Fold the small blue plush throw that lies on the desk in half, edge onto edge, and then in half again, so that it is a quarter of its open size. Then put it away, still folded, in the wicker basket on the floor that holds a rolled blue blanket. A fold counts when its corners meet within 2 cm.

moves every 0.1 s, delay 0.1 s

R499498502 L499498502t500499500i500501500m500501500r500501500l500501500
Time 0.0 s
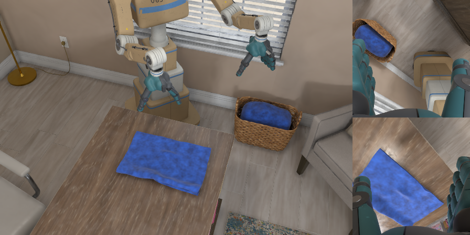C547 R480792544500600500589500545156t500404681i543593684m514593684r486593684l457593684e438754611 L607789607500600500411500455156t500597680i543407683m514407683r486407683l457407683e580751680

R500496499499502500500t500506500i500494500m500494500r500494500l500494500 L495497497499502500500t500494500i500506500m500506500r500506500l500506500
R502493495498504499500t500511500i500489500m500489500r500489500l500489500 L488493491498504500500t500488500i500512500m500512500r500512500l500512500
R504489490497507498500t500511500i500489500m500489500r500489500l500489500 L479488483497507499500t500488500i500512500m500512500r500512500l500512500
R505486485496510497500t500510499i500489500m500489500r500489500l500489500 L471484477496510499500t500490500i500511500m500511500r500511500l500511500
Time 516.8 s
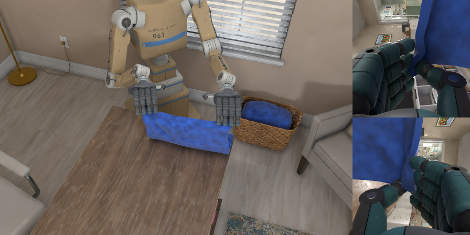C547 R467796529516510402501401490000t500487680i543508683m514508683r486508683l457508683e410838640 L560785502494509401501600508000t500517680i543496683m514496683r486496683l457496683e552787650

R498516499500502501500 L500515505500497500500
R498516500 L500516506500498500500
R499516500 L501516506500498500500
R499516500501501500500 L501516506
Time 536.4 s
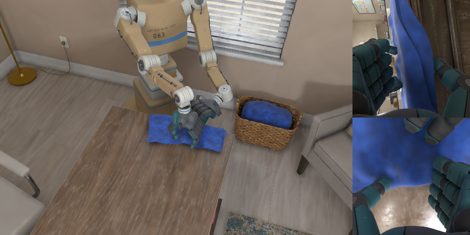C547 R515835521506599487595490469077t500447680i543549683m514549683r486549683l457549683e466777600 L525842553429524434518597516076t500553680i543451684m514451684r486451684l457451684e551827678

L501490506
L501490508
L502490508
L502490508
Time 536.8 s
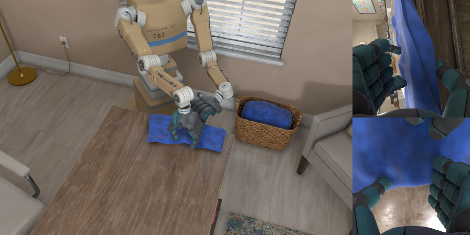C547 R515835521506599487595490470077t500447680i543549683m514549683r486549683l457549683e466777600 L525839556429524434518597516076t500553680i543451684m514451684r486451684l457451684e551828680

L501491506
L500492504
hold
hold
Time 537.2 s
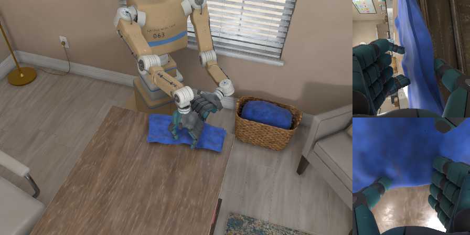C547 R515835521506599487595490470077t500447680i543549683m514549683r486549683l457549683e466777600 L526836557429524434518597516076t500553680i543451684m514451684r486451684l457451684e551829681

hold
hold
L500498504t500495500i500505500m500505500r500505500l500505500
L501498507t500490500i500510500m500510500r500510500l500510500
L502499509t500488500i500512500m500512500r500512500l500512500
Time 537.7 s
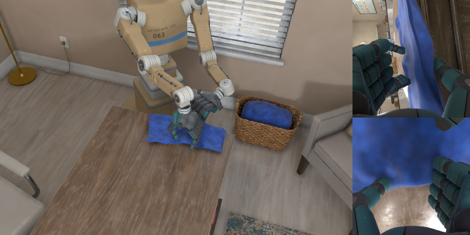C547 R515835521506599487595490469077t500447680i543549683m514549683r486549683l457549683e466777600 L526836558429524434518597516070t500550680i543455684m514455684r486455684l457455684e551830682

L502499509t500488500i500512500m500512500r500512500l500512500
L501498507t500488500i500511500m500511500r500511500l500511500
L501497505t500494500i500506500m500506500r500506500l500506500
L500497503t500495500i500504500m500504500r500504500l500504500
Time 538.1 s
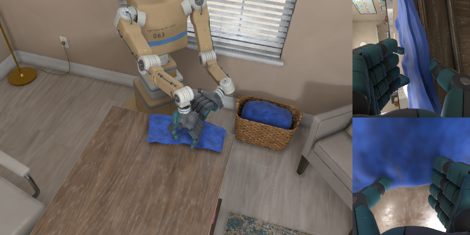C547 R515835521506599487595490470077t500447680i543549683m514549683r486549683l457549683e466777600 L527836561429524434518597516045t500538680i543468684m514468684r486468684l457468684e552831684

L499497501t500499500i500501500m500501500r500501500l500501500
L498497498t500495499i500503499m500503499r500503499l500503499
L498497496t500498500i500501500m500501500r500501500l500501500
L498497495t500497500i500502500m500502500r500502500l500502500
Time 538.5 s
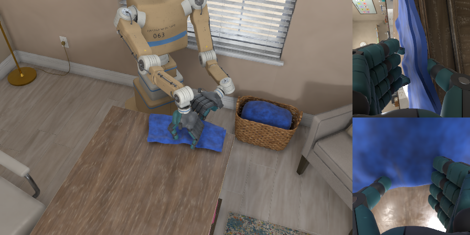C547 R515835521506599487595490470077t500447680i543549683m514549683r486549683l457549683e466777600 L527835560429524434518597516040t500536680i543470683m514470683r486470683l457470683e552830683

L498498495t500493498i500503499m500503499r500503499l500503499
L498498495t500499500i500501500m500501500r500501500l500501500
L498498496t500499500i500499500m500499500r500499500l500499500
hold
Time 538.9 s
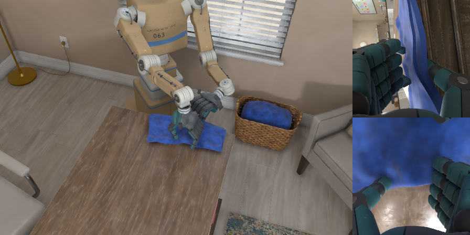C547 R515835521506599487595490469077t500447680i543549683m514549683r486549683l457549683e466777600 L526836557429524434518597516036t500533680i543471683m514471683r486471683l457471683e552829681

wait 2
L499498501t500496500i500504500m500504500r500504500l500504500
hold
Li500504500m500504500r500504500l500504500
Lt500496500i500504500m500504500r500504500l500504500
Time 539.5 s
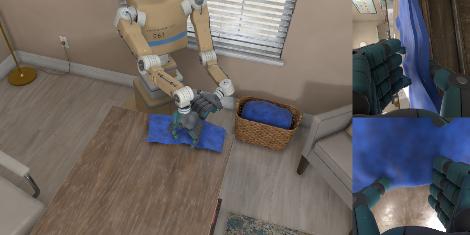C547 R515835521506599487595490470077t500447680i543549683m514549683r486549683l457549683e466777600 L526835557429524434518597516032t500531680i543473683m514473683r486473683l457473683e551829681

Lt500496500i500504500m500504500r500504500l500504500
Lt500496500i500504500m500504500r500504500l500504500
Lt500496500i500504500m500504500r500504500l500504500
Lt500496500i500504500m500504500r500504500l500504500
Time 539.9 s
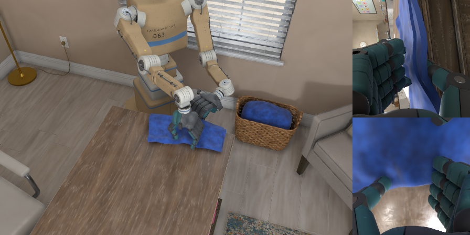C547 R515835521506599487595490470077t500447680i543549683m514549683r486549683l457549683e466777600 L526835557429524434518597516024t500527680i543477683m514477683r486477683l457477683e551829681

Lt500496500i500504500m500504500r500504500l500504500
Lt500496500i500504500m500504500r500504500l500504500
Lt500496500i500504500m500504500r500504500l500504500
Lt500496500i500504500m500504500r500504500l500504500
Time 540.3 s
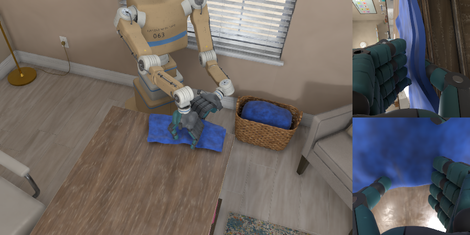C547 R515835521506599487595490470077t500447680i543549683m514549683r486549683l457549683e466777600 L526835557429524434518597516016t500524680i543482683m514482683r486482683l457482683e551829681

Lt500496500i500504500m500504500r500504500l500504500
Lt500496500i500504500m500504500r500504500l500504500
Lt500496500i500504500m500504500r500504500l500504500
Lt500496500i500504500m500504500r500504500l500504500
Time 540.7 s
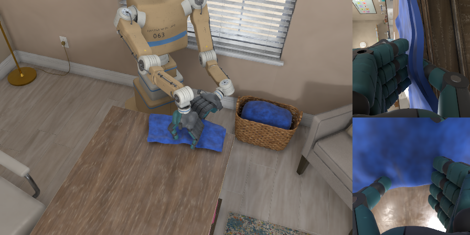C547 R515835521506599487595490470077t500447680i543549683m514549683r486549683l457549683e466777600 L526836557429524434518597516009t500521680i543486683m514486683r486486683l457486683e551829681

Lt500496500i500504500m500504500r500504500l500504500
Lt500495500i500505500m500505500r500505500l500505500
Lt500499500i500505500m500505500r500505500l500505500
Li500506500m500506500r500506500l500506500
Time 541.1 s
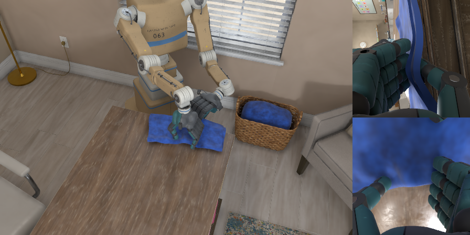C547 R515835521506599487595490469077t500447680i543549683m514549683r486549683l457549683e466777600 L526835557429524434518597516004t500520681i543490684m514490684r486490684l457490684e551829681

Lt500499499i500507499m500501499r500501499l500507499
Rt500499501 Lt500493497i500503498m500503498r500503498l500503498
Lt500484494i500506497m500506497r500506497l500506497
Lt500476489i500510495m500510495r500510495l500510495
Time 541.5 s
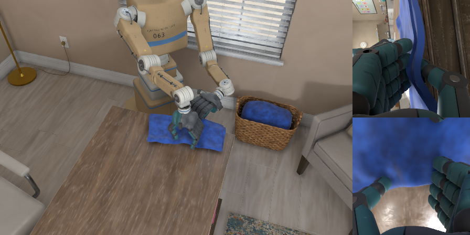C547 R515835521506599487595490470077t500447681i543549683m514549683r486549683l457549683e466777600 L526835557429524434518597516003t500521681i543491684m514491684r486491684l457491684e551829681

Lt500473488i500512495m500512495r500512495l500512495
hold
Lt500478490i500509496m500509496r500509496l500509496
Rt500499500 L500499502t500483493i500507497m500507497r500507497l500507497
Lt500486495i500505498m500505498r500505498l500505498
L500499501
L499500500
Lt500484494i500507497m500507497r500507497l500507497
L499500499t500482493i500508497m500508497r500508497l500508497
Lt500480491i500509496m500509496r500509496l500509496
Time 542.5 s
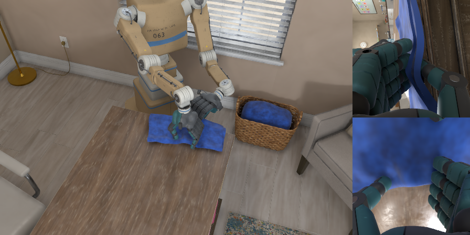C547 R515835521506599487595490470076t500447681i543549683m514549683r486549683l457549683e466777600 L526836557429524434518597516003t500520681i543491684m514491684r486491684l457491684e552828681

R498499504 L498500498t500477490i500510496m500510496r500510496l500510496
R498495504t500499499 Lt500475489i500511495m500511495r500511495l500511495
R499493503 L498500498t500474488
R501492502498501499500
R503494503 Li500511495m500511495r500511495l500511495
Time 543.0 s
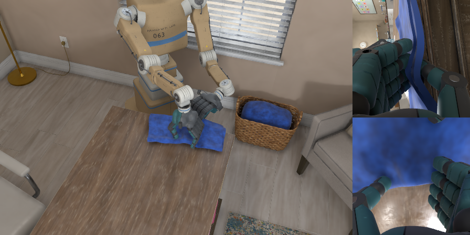C547 R515833521507599487595490469077t500447680i543549683m514549683r486549683l457549683e466777600 L526836557429524434518597516002t500519680i543492684m514492684r486492684l457492684e552828680

R502500504499500500500
R501503503
R500506503t500501500
R499505503
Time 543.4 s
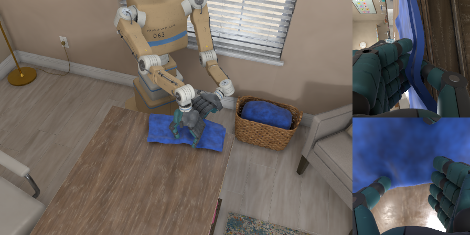C547 R517834521507599486594489469077t500446680i543549683m514549683r486549683l457549683e467777601 L526836557429524434518597516002t500519680i543492684m514492684r486492684l457492684e552828680

R498505503t500501501
R498505503
hold
hold
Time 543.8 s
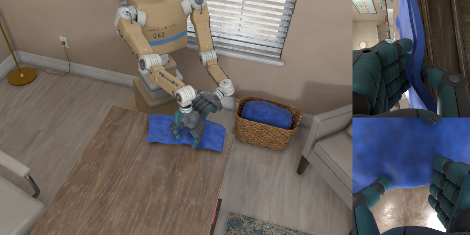C547 R517835522506599485595490469077t500447680i543549683m514549683r486549683l457549683e468776601 L526836557429524434518597516002t500519680i543492684m514492684r486492684l457492684e552828680

R498503502t500505500i500495500m500495500r500495500l500495500 L498499498
R498502502 L498498498
R498502502500500497500i500495500m500495500r500495500l500495500 L498497499
Rt500505500i500495500m500495500r500495500l500495500 L498497499
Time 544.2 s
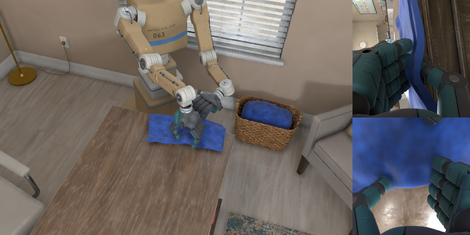C547 R517835521505599486595490469072t500448680i543546683m514546683r486546683l457546683e467776601 L526835556429524434518597516002t500519680i543492684m514492684r486492684l457492684e552828680

R499502503500499497500t500505500i500495500m500495500r500495500l500495500 L498496500
Rt500505500i500495500m500495500r500495500l500495500 L499495500
Ri500495500m500495500r500495500l500495500 L499495501
R499503504500500497500t500505500i500495500m500495500r500495500l500495500 L499495501t500478491i500509496m500509496r500509496l500509496
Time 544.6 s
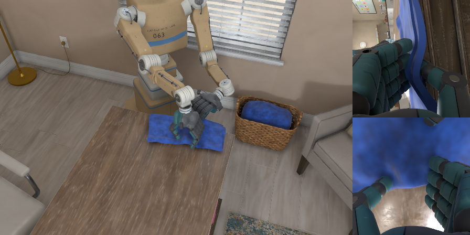C547 R516835521507599486595489469065t500450680i543541684m514541684r486541684l457541684e467777600 L525835556429524434518597516002t500519680i543492684m514492684r486492684l457492684e552828680

Ri500495500m500495500r500495500l500495500 L499496502t500483493i500507497m500507497r500507497l500507497
Rt500505501i500495500m500495500r500495500l500495500 L500495502t500487495i500506498m500506498r500506498l500506498
R500503503500500497500i500495500m500495500r500495500l500495500 L500496501l500506498
Rt500505501i500495500m500495500r500495500l500495500 L500496501
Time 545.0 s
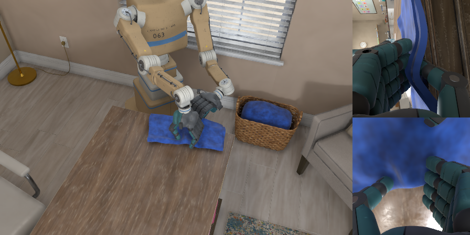C547 R516835521508599486594488469057t500452680i543535684m514535684r486535684l457535684e466778600 L525833556429524434518597516003t500520680i543491684m514491684r486491684l457491684e552828680

R499504504500500497500t500505500i500495500m500495500r500495500l500495500 L500496501
R499504504t500505500i500495500m500495500r500495500l500495500 L500496502t500486495
R499504503500499497500t500505500i500495500m500495500r500495500l500495500 L500495502
R500504503t500505500i500495500m500495500r500495500l500495500
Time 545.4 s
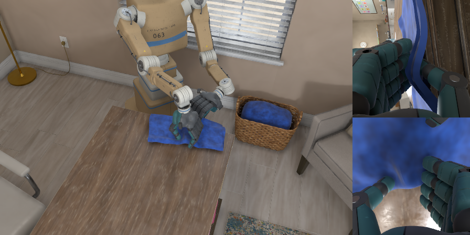C547 R516835521510599487594486469049t500454680i543529683m514529683r486529683l457529683e465778600 L525832556429524434518597516003t500520681i543491684m514491684r486491684l457491684e552828680

R500504503501500497500i500495500m500495500r500495500l500495500 L500496501
Rt500505500i500495500m500495500r500495500l500495500 L500496501
R500505504500500497500i500495500m500495500r500495500l500495500 L500495501
R500504504500500497500t500505500i500495500m500495500r500495500l500495500
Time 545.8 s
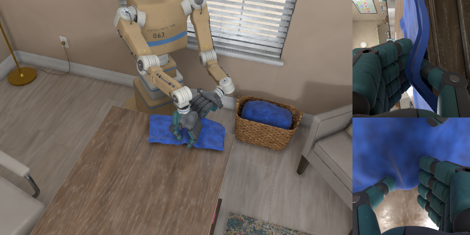C547 R516835521511599488594486469041t500456680i543523683m514523683r486523683l457523683e465778600 L526831556429524434518597516003t500520681i543491684m514491684r486491684l457491684e552828680

Ri500495500m500495500r500495500l500495500 L499496502
R500505504501500497500t500504500i500495500m500495500r500495500l500495500 L500496502
Rt500504500i500495500m500495500r500495500l500495500 L500495501
R499505504500500497500t500504500i500495500m500495500r500495500l500495500 L500495501
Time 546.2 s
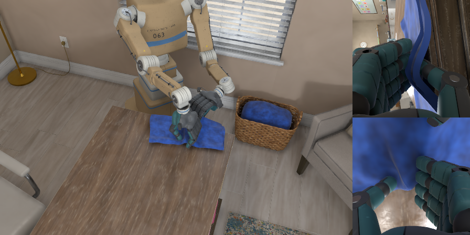C547 R516835521513599489594485469033t500458680i543518683m514518683r486518683l457518683e465777599 L526830556429524434518597516003t500520681i543491684m514491684r486491684l457491684e552827679

R500505504500500497500i500495500m500495500r500495500l500495500
R500505504501500497500t500504501i500495500m500495500r500495500l500495500 L500496502
Ri500495500m500495500r500495500l500495500
Rt500504501i500495500m500495500r500495500l500495500 L500496501
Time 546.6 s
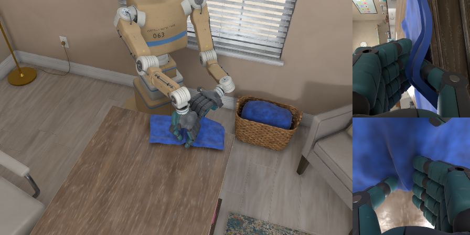C547 R516835521514598490594483469026t500460680i543512683m514512683r486512683l457512683e464777599 L525829556429524434518597516003t500520681i543491684m514491684r486491684l457491684e552827679

Rt500504500i500495500m500495500r500495500l500495500
Rt500504500i500495500m500495500r500495500l500495500
Rt500499500i500495500m500495500r500495500l500495500 L500498502
R500505504500500498500t500509498i500497498m500497498r500497498l500497498
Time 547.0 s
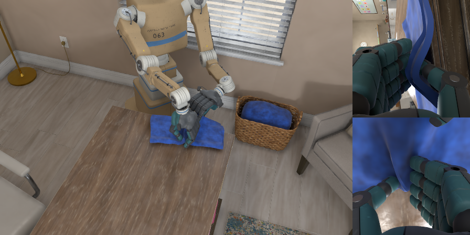C547 R516835521514598490594483469019t500462680i543507684m514507684r486507684l457507684e464777599 L525829556429524434518597516003t500520681i543491684m514491684r486491684l457491684e552827679

Rt500519496i500494497m500494497r500494497l500494497
Rt500527492i500491495m500491495r500491495l500491495
Rt500523493
Rt500518494i500492497m500492497r500492497l500492497
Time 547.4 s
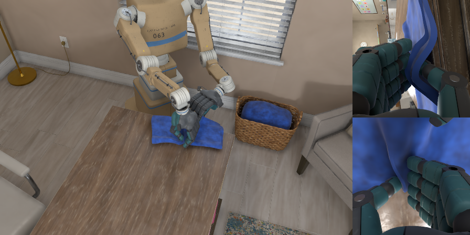C547 R517835521515598490594482469004t500472678i543502681m514502682r486502681l457502681e464778599 L526829556429524434518597516003t500520681i543491684m514491684r486491684l457491684e552827679

Rt500518494
hold
Ri500492497m500492497r500492497
Rl500492497
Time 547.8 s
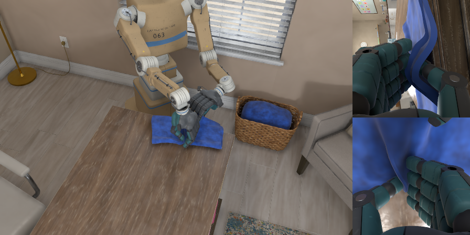C547 R517835521516598489593482469004t500472678i543501682m514501682r486501682l457501682e464778599 L526829556429524434518597516003t500520681i543491684m514491684r486491684l457491684e552827679

R497499504500500499500 L501494501501500501500
R498492503499500498500t500519494 L502487501501500502500
R499484502498500498500 L504479500501499503500
R500477502498500497500i500492497m500492497r500492497 L506474500502499504500
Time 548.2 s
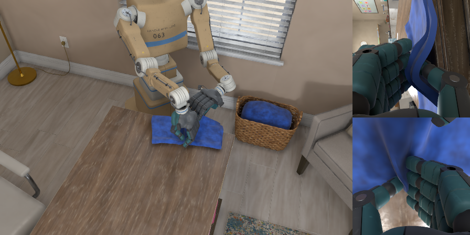C547 R517832521518598488593480470003t500472678i543501682m514501682r486501682l457501682e462780599 L526824556428523434515597518003t500520681i543491684m514491684r486491684l457491684e553826679

R501473501497500496500 L508471500502499504500
R503473500497500496500 L510471500502499504500t500485494
R506473500497500496500t500520493 L511472499503498505500t500486495
R508473499496500496500 L513472498503498506500
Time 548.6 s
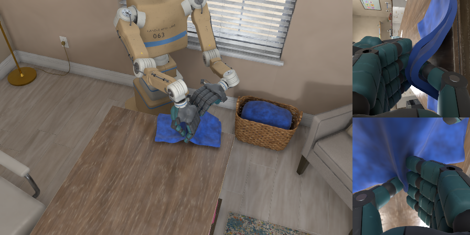C547 R519821520524596484592473470003t500472678i543501682m514501682r486501682l457501682e460780598 L531813555428521434508597522003t500520681i543491684m514491684r486491684l457491684e558823676

R509474498496500495500l500492496 L514474498503498506500t500485494
R511475497496500495500 L515474498504498506500t500482494i500508497m500508497r500508497l500508497
R512475497495500494500 L517475497504498506500t500480492i500509496m500509496r500509496l500509496
R513476497495500494500 L518475497504498506500t500478491i500510496m500510496r500510496l500510496
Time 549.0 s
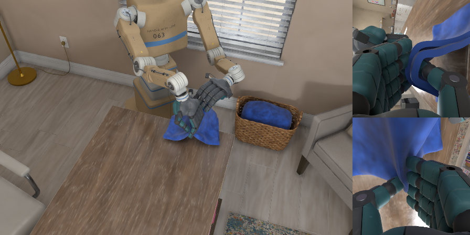C547 R524810518531593478589464472003t500473678i543501683m514501683r486501683l457501682e460777598 L537802552428519433499596528002t500520681i543491684m514491684r486491684l457491684e565817673

R514478497495500494500 L518477497504498506500t500476489i500511495m500511495r500511495l500511495
R516478496495500493500 L520478496504497505500t500474488i500512495m500512495r500512495l500512495
R516481496495500493500 L520480496504497505500
R515483496495500493500 L519483496504497505500
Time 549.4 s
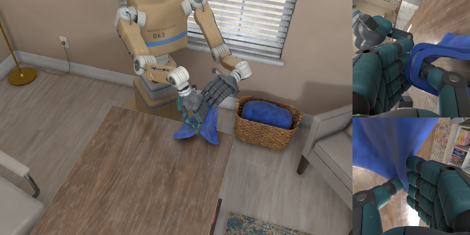C547 R532801515540588472585454475003t500473678i543501683m514501683r486501683l457501683e462774597 L545794550429518432490593535002t500519680i543492684m514492684r486492684l457492684e571810671

R513487497496500494500 L516486497503497504500
R510490497496500495500 L513489498502498503500
R509492498496499496500 L512491499502498502500
R509493498497499496500 L512492499502498502500
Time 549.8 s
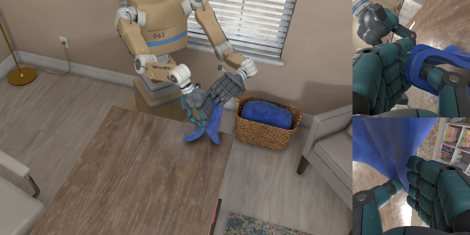C547 R537797513546583468581446478002t500473678i543501683m514501683r486501683l457501683e462774598 L551789547430517431484591538002t500519680i543492684m514492684r486492684l457492684e574805669

R509493498497500496500 L511491499502498502500
R508493498497500496500 L510492499502498502500
R505494499498500497500 L508494500
hold
